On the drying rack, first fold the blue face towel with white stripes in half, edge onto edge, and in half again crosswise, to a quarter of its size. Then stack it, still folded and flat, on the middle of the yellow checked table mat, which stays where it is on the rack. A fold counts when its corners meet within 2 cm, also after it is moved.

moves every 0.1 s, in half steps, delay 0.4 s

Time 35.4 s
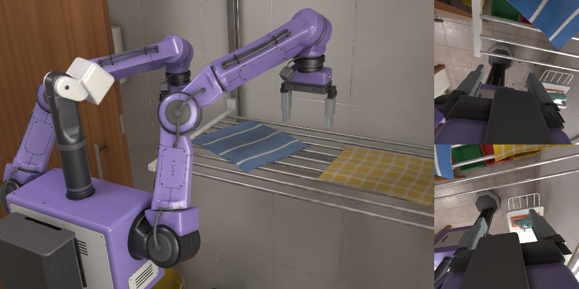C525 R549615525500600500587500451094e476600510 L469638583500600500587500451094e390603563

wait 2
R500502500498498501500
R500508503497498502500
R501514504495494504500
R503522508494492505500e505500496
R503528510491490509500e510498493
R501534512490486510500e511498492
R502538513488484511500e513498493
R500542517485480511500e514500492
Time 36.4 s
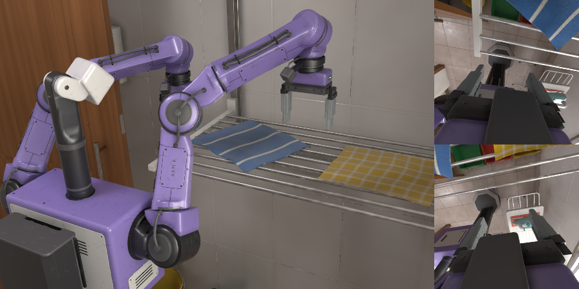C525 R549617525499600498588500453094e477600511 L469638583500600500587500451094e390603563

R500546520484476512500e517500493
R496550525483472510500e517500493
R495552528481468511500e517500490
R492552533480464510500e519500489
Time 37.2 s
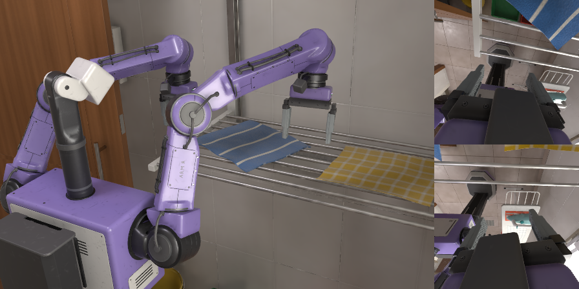C525 R549631531489597480596506474094e482599508 L469638583500600500587500451094e390603563

R511590549502364530500e556504462
R513600562514334537500e565508450
R506600580522316538500e572512443
R490590599532304534500
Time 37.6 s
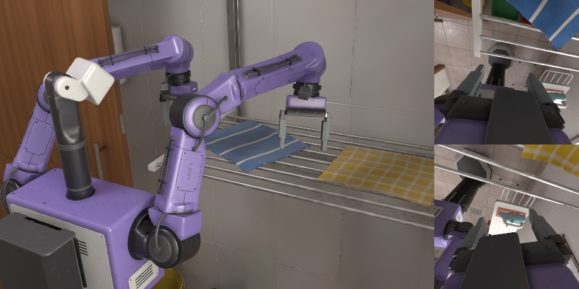C525 R548640538492594468599511507094e487600505 L469638583500600500587500451094e390603563

R468570619540298525500
R445544639549292514500
R419508652559290497500
R397466658569290480500
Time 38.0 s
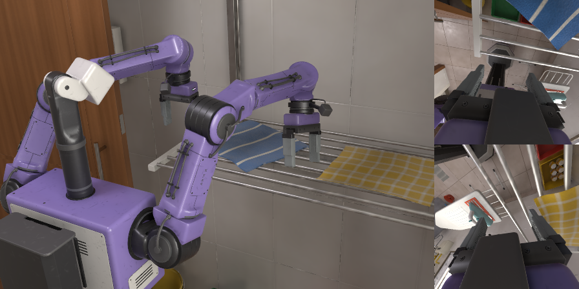C525 R550656548502596471550524583094e498601497 L469638583500600500587500451094e390603563

R376418653582294460500
R357364637596302441500
R353314614609320419500
R381290588617358403500
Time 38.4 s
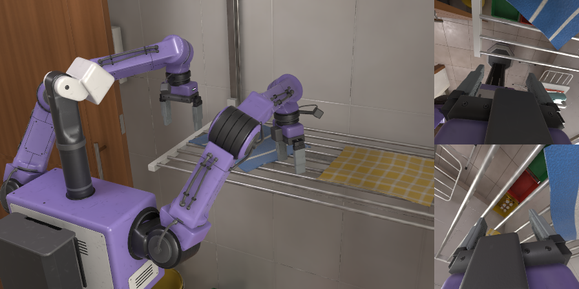C525 R541664571509599507439500579094e510606486 L469638583500600500587500451094e390603564

R439306569615412407500
R500350562602460426500
R538400559589488448500
R544440554576494465500
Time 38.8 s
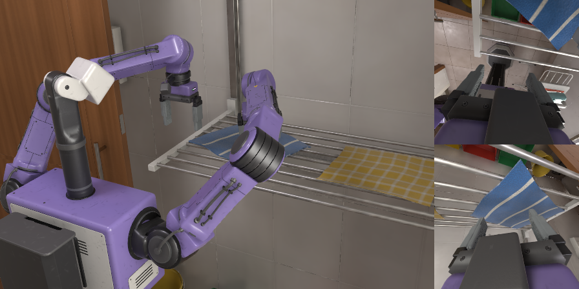C525 R519642593501577564403517481094e520615474 L469638583500600500587500451094e390603563

R524466544566486475500
R492482526557472476500e510514500
R460488506549458472500e509514499
R429488484541446465500e511516495
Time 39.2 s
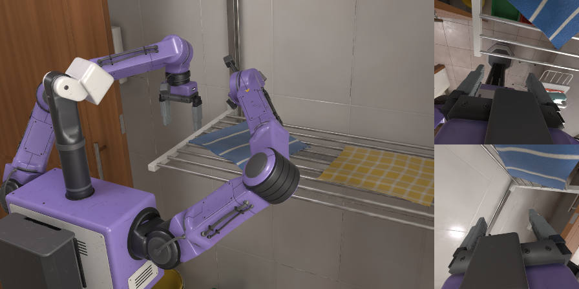C525 R518617604504529596428567483094e524621470 L469638583500600500587500451094e390603563

R413484464536438457500e517524493
R408488448529436447500e520530490
R414500436524438441500e519532489
R428520431516444437500e518532487
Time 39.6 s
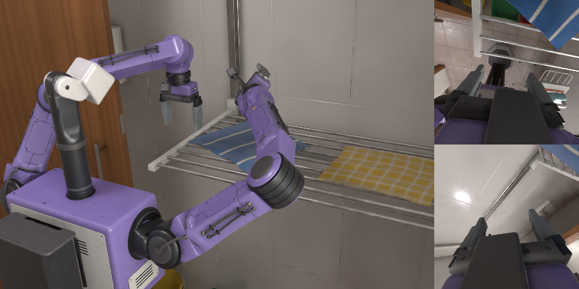C525 R517613608490497599441581497094e525623470 L469638583500600500587500451094e390603563

R445542431508452435500e516530488
R465560434498460435500e516530488
R487576441490466435500e515528489
R507586445486474436500e513528491
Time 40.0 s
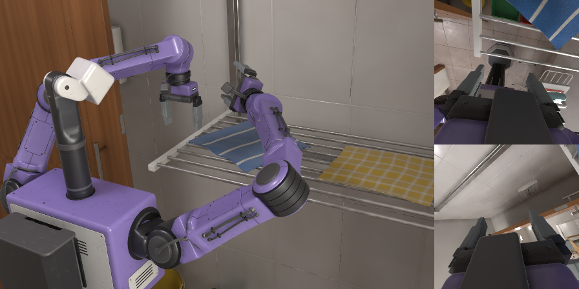C525 R502611600454489588469595496094e528628468 L469638583500600500587500451094e390603563

R526592454483482438500e510526490
R541590458480490441500e509524491
R553586464479496444500e507520493
R563578467477500448500e507518493
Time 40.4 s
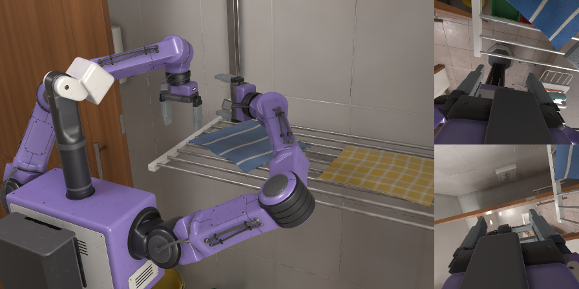C525 R496620589435511575507599492094e531633465 L469638583500600500587500451094e390602564

R567572469478504452500e505516494
R569562473480506458500e505516494
R567552476482508461500e504514495
R562542480484510467500e504510495
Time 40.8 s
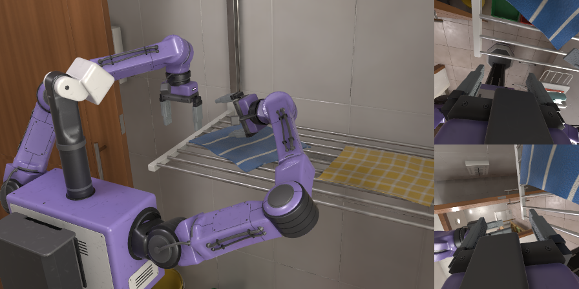C525 R502635582439540568540590482094e532637464 L469638583500600500587500451094e390603563

R554536483487510472500e502508496
R546526484489508478500e502508496
R535520487493506483500
R523512491495504489500
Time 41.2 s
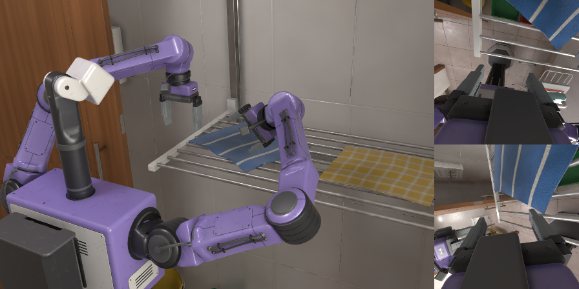C525 R514645577454561564559576471094e533640463 L469638583500600500587500451094e390603563

R512506496495504494500
R504502499498502497500
hold
hold
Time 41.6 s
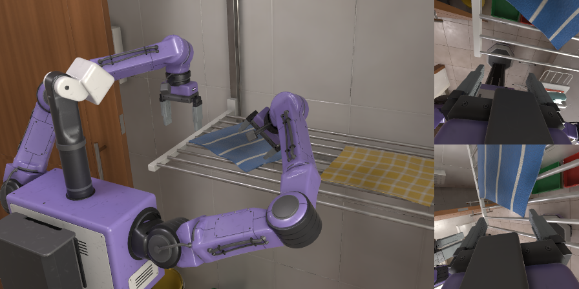C525 R520650575464569563565567464094e533641462 L469638583500600500587500451094e390603563

R500508500500500500487
R502516499500500500473e506518498
R502526499e509526499
R502532499500500500487e510530497
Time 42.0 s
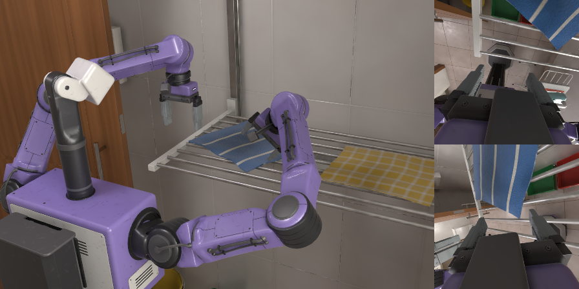C525 R522650574467571562567564462094e533641462 L469638583500600500587500451094e390603563

R503536500e509530496
R501542502e509532496
R495552506
R488560511
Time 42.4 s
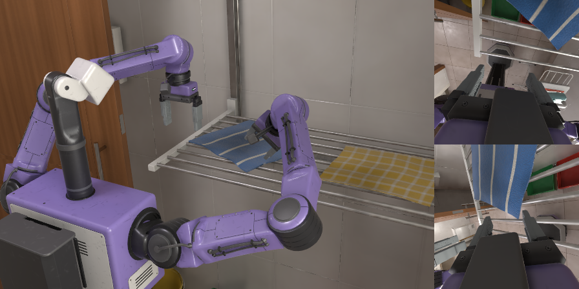C525 R522653574467571562567564462055e534644462 L469638583500600500587500451094e390603563

R483564517
R478562521
R475548523
R473534524
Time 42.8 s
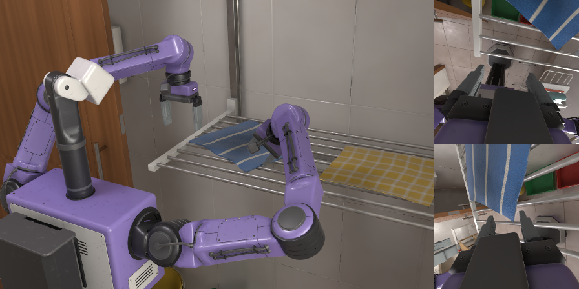C525 R522661575467571562567564462054e536649461 L469638583500600500587500451094e390603563

R476520522
R477512519500500500478
R480506510
R481494504503500500479
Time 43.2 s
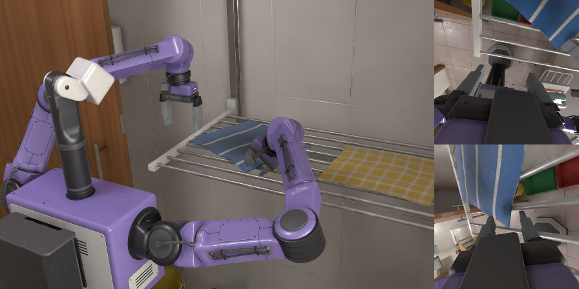C525 R519670578467571562567564462054e536649463 L469638583500600500587500451094e390603563

R484486499
R486478498500500500492
R491474494500500500492
R497474492500500500495
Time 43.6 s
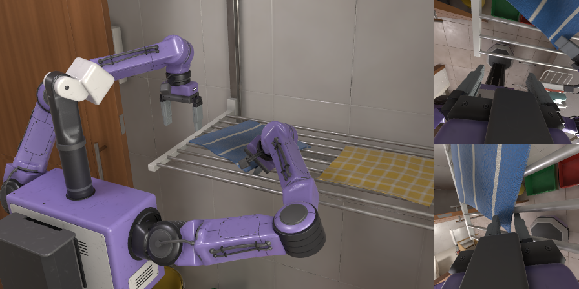C525 R516672580467571562567564462032e536647464 L469638583500600500587500451094e390603563

hold
R500490497
L498500501
hold
